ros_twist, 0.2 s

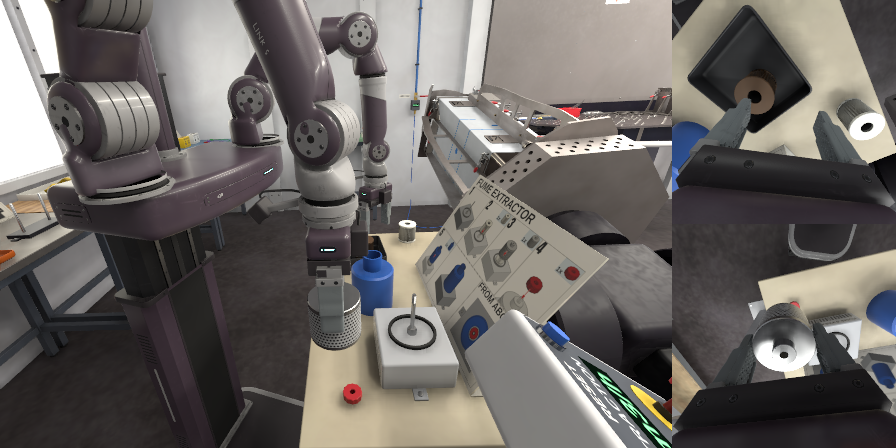R 395 -204 1074, 0 0 -100, -29 96 0, 72. L 337 326 950, 0 0 -100, 48 88 0, 82. Base. Camera 523 -534 1348, -31 86 -41, 95 32 -4

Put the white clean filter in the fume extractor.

right_twist: {linear: {x: 0.003, y: 0.004, z: 0.000}, angular: {x: 0.00, y: 0.00, z: 0.00}}
right_gripper: {position: 0.062}
left_twist: {linear: {x: 0.130, y: 0.184, z: -0.009}, angular: {x: 0.00, y: 0.00, z: 0.00}}
left_gripper: {position: 0.082}
cmd_vel: {linear: {x: 0.000, y: 0.000}, angular: {z: 0.00}}
